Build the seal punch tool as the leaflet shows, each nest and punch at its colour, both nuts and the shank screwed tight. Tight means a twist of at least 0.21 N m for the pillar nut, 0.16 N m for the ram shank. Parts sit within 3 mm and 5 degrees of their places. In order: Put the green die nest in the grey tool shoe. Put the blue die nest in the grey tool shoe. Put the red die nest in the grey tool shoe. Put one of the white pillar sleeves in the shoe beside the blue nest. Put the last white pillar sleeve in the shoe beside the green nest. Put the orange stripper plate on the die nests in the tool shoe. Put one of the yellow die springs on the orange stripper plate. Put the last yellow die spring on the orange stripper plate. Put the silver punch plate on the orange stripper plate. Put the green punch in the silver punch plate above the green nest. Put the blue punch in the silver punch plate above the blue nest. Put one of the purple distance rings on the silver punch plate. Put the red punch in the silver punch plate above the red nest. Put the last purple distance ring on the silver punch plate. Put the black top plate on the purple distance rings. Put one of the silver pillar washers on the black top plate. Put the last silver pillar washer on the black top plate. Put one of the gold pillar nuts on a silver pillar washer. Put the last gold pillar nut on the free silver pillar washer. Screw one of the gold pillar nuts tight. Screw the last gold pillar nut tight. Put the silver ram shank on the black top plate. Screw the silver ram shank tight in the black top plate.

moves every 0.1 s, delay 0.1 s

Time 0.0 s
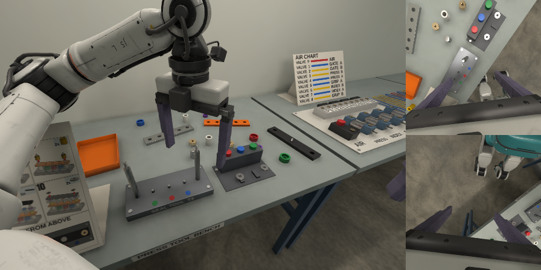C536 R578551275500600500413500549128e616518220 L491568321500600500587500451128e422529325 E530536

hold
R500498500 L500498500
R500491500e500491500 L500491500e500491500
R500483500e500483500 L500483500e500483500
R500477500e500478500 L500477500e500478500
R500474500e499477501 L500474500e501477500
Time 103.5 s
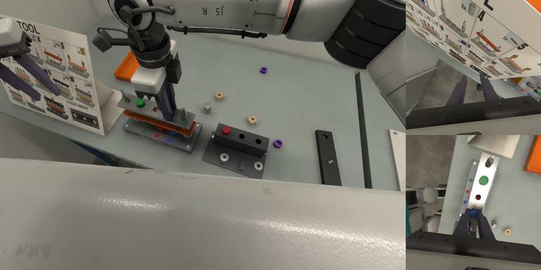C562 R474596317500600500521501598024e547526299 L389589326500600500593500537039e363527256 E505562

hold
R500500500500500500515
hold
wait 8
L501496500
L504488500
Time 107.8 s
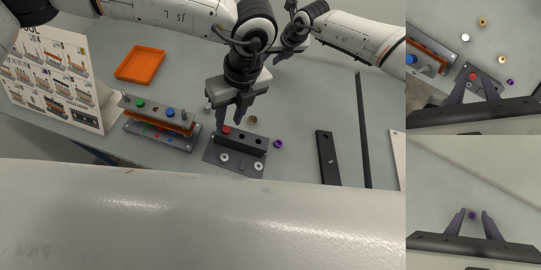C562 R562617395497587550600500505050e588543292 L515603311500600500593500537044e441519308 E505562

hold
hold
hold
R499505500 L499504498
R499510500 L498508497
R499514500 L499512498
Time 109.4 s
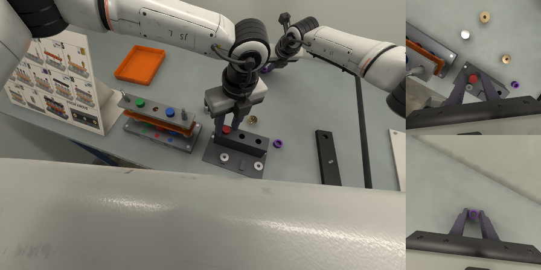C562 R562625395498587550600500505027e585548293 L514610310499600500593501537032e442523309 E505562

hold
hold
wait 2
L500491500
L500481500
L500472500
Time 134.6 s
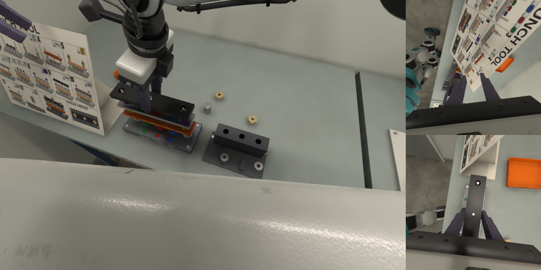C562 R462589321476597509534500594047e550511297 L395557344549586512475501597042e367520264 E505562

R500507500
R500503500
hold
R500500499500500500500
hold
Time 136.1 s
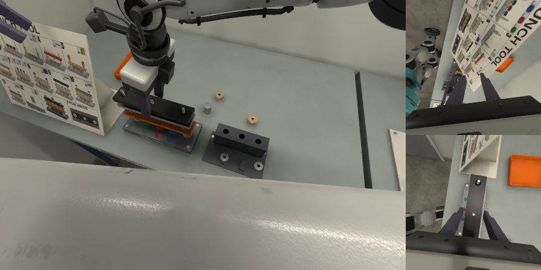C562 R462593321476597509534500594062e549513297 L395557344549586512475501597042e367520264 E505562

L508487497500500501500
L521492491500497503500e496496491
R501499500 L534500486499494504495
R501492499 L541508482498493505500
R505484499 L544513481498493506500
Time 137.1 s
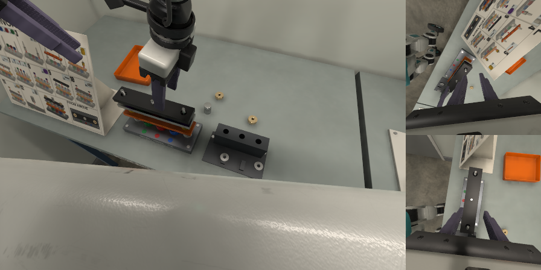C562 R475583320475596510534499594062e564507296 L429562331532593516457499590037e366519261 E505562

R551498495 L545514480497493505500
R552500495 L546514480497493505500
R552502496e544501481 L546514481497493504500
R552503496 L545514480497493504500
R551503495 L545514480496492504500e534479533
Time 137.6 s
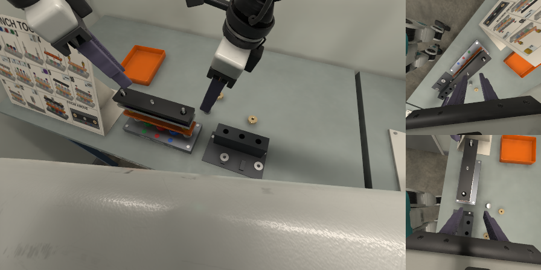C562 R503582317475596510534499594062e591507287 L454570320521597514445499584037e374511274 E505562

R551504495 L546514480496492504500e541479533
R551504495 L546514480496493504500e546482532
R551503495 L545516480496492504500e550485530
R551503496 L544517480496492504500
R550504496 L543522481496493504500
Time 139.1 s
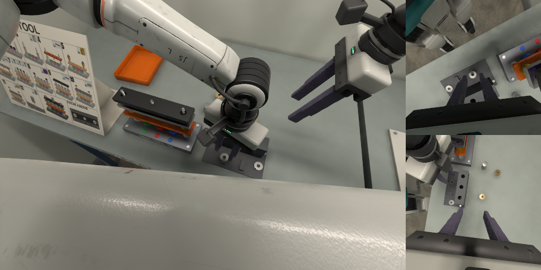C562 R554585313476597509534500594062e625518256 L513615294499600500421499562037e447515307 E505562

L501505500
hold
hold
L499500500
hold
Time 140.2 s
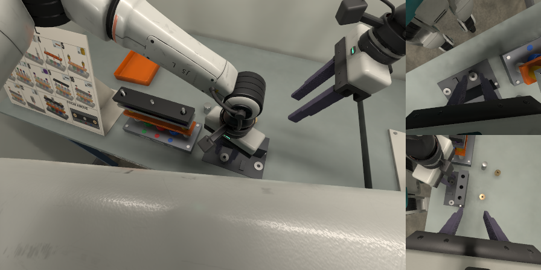C562 R554585313476597509534500594062e625518256 L513621294499600500421500561037e448518307 E505562

L500508500
L500505500
L500503500
hold
L500501500
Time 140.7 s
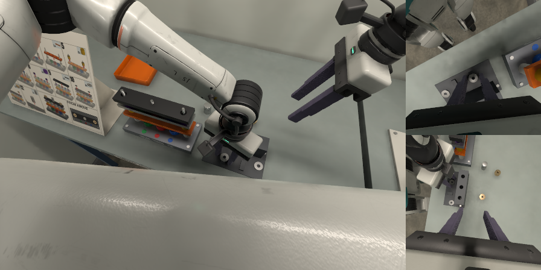C562 R554585313476597509534500594062e625518256 L514624294500600501421500561037e449520308 E505562

L500500500500500500480
hold
hold
hold
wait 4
R498495497 L500492500
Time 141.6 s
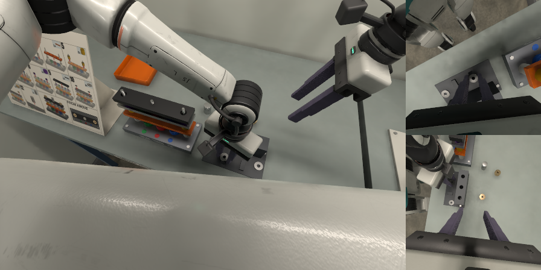C562 R554585313476597509534500594062e625518256 L514624294500600501421500561026e449520308 E505562

R495491493500501500500e499493499 L499483501
R494497489499506498500 L494470503
R493506487498512496475 L489460505
R493512487497515495500 L483457508
R492513486497517495500 L477458510
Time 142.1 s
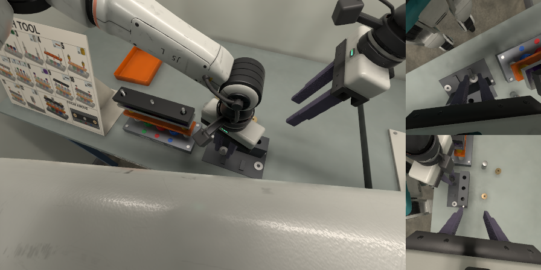C562 R552584309480597510543500590062e625516256 L511612295501600501421500561026e443513307 E505562

R491516484497518495500 L473460512499500501500
R490519482497518496500 L471461514e465480491
R490521481496517496500 L469464515e464482489
R490521480495517496500 L467467516
R490520482495518496500 L463472518
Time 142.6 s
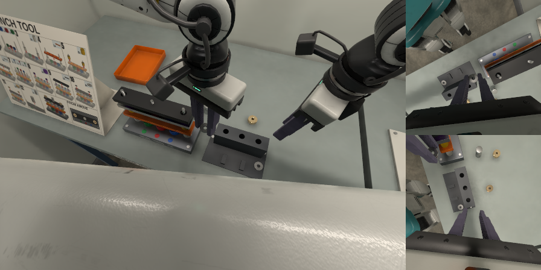C562 R547594300492599508570500572037e620514264 L496590302501600500421500561026e424502302 E505562

R491519484495518497500e485498519 L460478519
R493518486495517497500 L458484520
R494519487496516497500 L456489521
R493531488497510499500 L455491522
R492542488 L455491522
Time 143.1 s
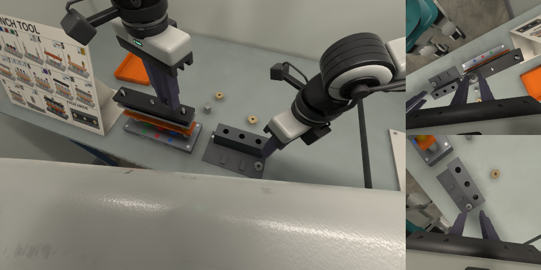C562 R542605291500600501589500545037e612514274 L474578312501600500421500561026e401501294 E505562

R495535492 L456491522e472505482
R498522497501500500500 L456492522e475504482
R500512500 L456493521
R500505500 L459495520500500501500
R500502500 L472500514
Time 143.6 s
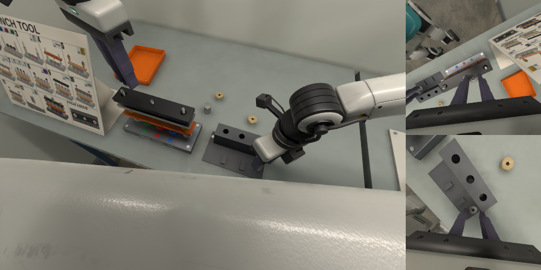C562 R540620288500600500590500543037e608523279 L449574324500600500421500561026e386505284 E505562

L485504507
L493504503
L497502502
hold
hold
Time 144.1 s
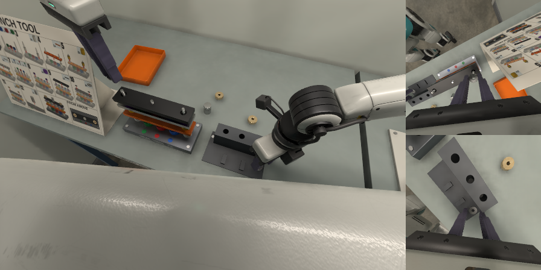C562 R540621288500600500590500543037e609523279 L440575328500600500421500561026e382508282 E505562

hold
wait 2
R500507500 L500507500
R499513500 L500514499
R499513500 L500519499
R500509499e497502503 L500520500
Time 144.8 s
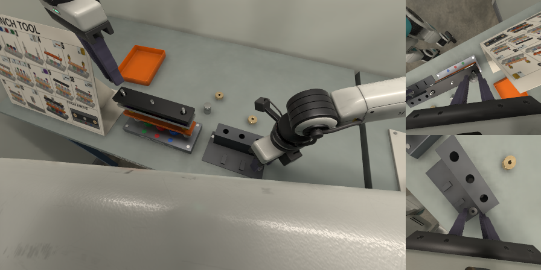C562 R540624288500600500590500543037e608525280 L441578328500600500421500561026e382509282 E505562

R500505500 L500517500500500499500
R500502500500500500480 L500513500
L500510500
L500508500
L500504500
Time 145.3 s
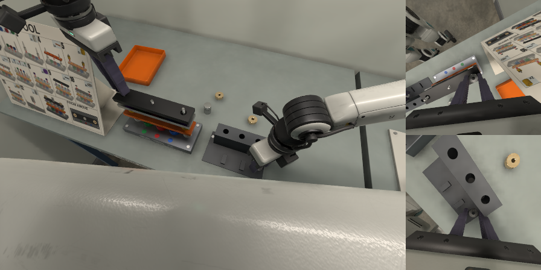C562 R540626287500600500590500543027e607526281 L441586328500600500421500561026e381512283 E505562

hold
hold
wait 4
L500503500
L500507500
L500508500e501499501
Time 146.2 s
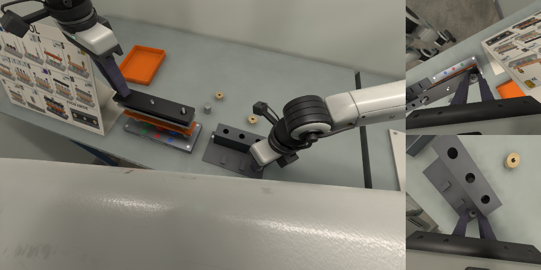C562 R540626287500600500590500543027e607526281 L441588328500600500421500561026e381513283 E505562

L500506500
hold
L500501500
hold
hold
R500491500 L500500500500500501514
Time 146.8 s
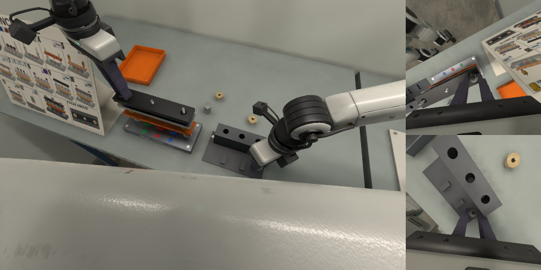C562 R540626287500600500590500543027e607526281 L441590328500600500421500561026e381513283 E505562

R500480500 L500500500500500501511
R500465501
R499453501
R494449503e501470492
R486451506e491471500
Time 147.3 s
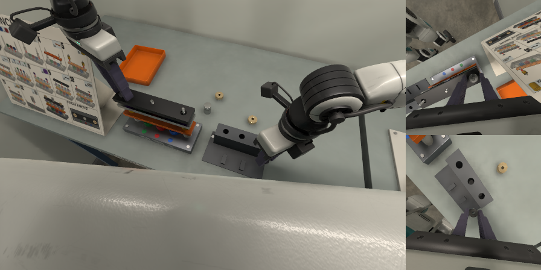C562 R540609288500600500590500543027e610518277 L440590328499600500421500561037e382513283 E505562

R472461512e476477513
R460471518e464482523 L500499500
R455476521e458486525 L500492500
R454477521e458488521 L498481501
R454478521e458490518 L492467503
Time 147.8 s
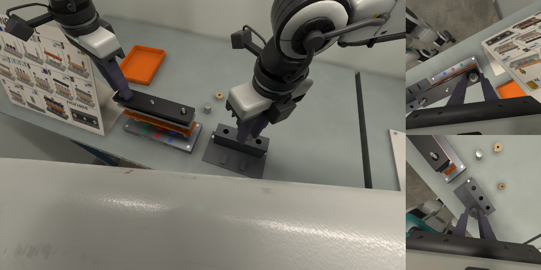C562 R521590296501600499590500543027e595506284 L441588328499600500421500561037e382512283 E505562

R454478521e458491515 L484457505
R454478521 L475456508
R454478521 L467461510
R455478521 L459472512
R458480519 L452484514500500500500
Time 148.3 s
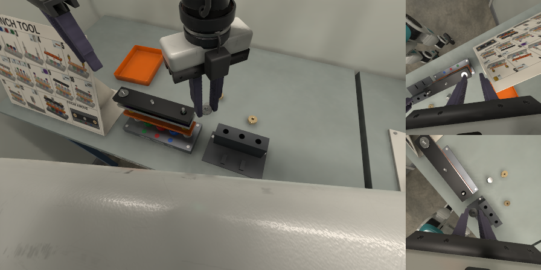C562 R496578307501600499590500543027e571501292 L428566332500600500421500561037e378508277 E505562

R470490514 L449494516
R483500508 L449500516e492505491
R493504504 L450502516e494503493
R497502502 L452502515
L462502512
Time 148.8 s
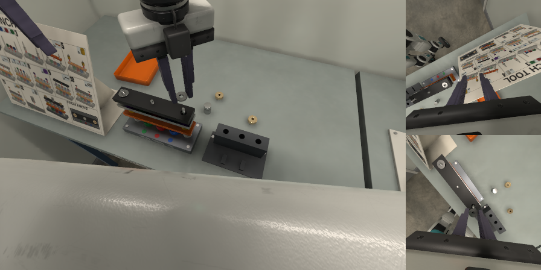C562 R484575313500600500590500543027e556502294 L400564340501600500421501561037e373510272 E505562

L475502508
L488501504
hold
hold
hold
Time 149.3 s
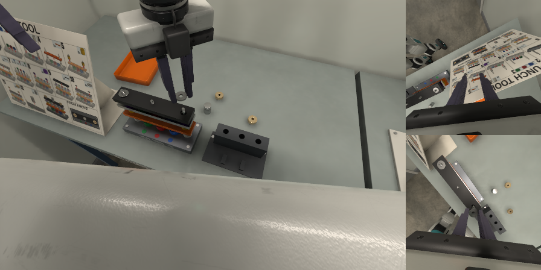C562 R484575313500600500590500543027e556502294 L391565343500600500421500562037e373512272 E505562

R500507500
R500514500
R500519500
R499520500
R500518499
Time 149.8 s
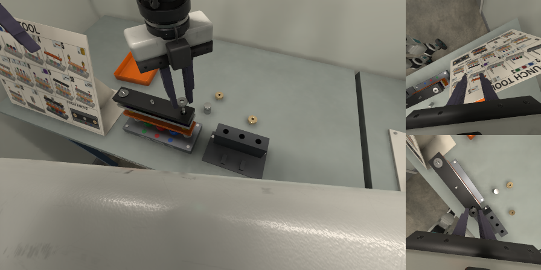C562 R484581313500600500590500543027e556504295 L391565343500600500421500561037e373512272 E505562

R500513499
R500509500
R500507500
R500504500
hold
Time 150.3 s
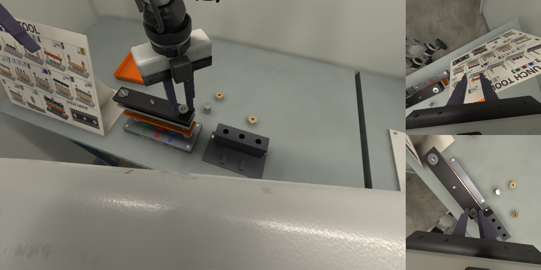C562 R484587313500600500590500543027e556507296 L391565343500600500421500561037e373512272 E505562

hold
R500503499
R500507499
R500508499
R500506499
R500504499
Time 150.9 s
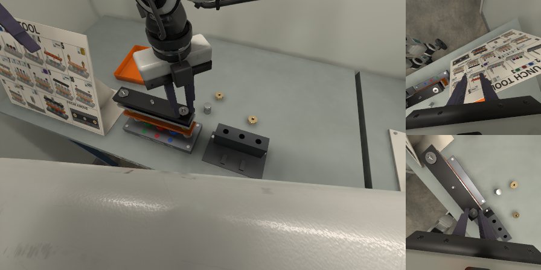C562 R484589313500600500590500543027e556508296 L391565343500600500421500561037e373512272 E505562

hold
hold
R500501499499500500514
R500501499499500500511
hold
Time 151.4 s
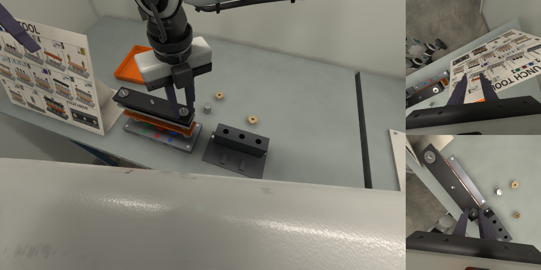C562 R484590313500600500590500543027e556509296 L391565343500600500421500561037e373512272 E505562

hold
hold
hold
R500499500
R501492500
R503483501500499500500
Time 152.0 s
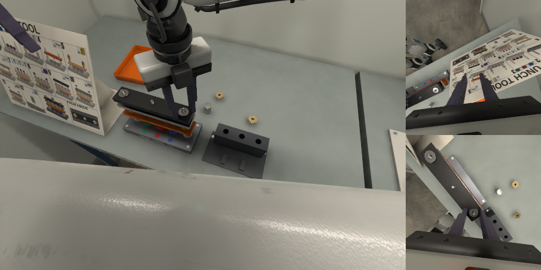C562 R484590312500600499590500543038e556509296 L391565343500600500421500561037e373512272 E505562

R510480503500494500500
R519483506500489500514
R530494509500485500500
R536505511500483500500
R534512510500482500500
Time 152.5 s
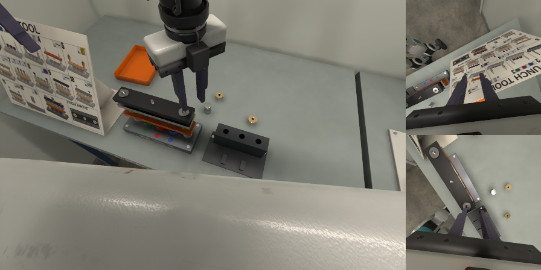C562 R492583315500600500583500556038e564506295 L391565343500600500421500561037e373512272 E505562

R528513508500482500500
R525515507500482499500
R527517508500481499500
R529520508499481500500e522510496
R531521509499482500500
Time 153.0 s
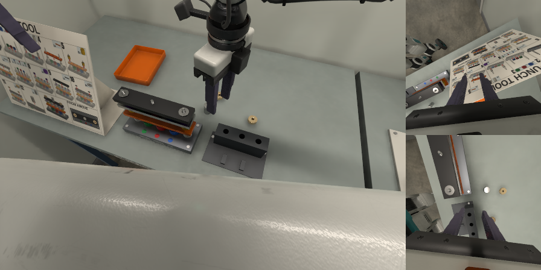C562 R509590320500600500559500581052e578512294 L391565343500600500421500561037e373512272 E505562

R532521509500482500500
R531521509500481500500
R531521509500481500500
R530521509500482500500
R526518507501482500500
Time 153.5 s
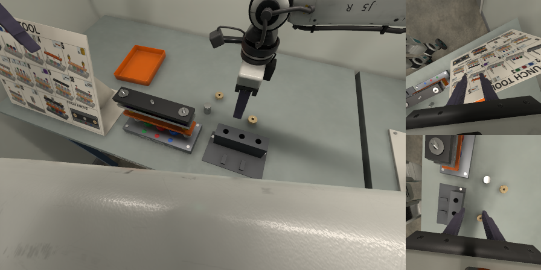C562 R526602325500600499526501596052e591519291 L391565343500600500421500561037e373512272 E505562

R523516507501482499500
R522520506500485499500
R522523507500489500500
R516523505500494500500
R508519502
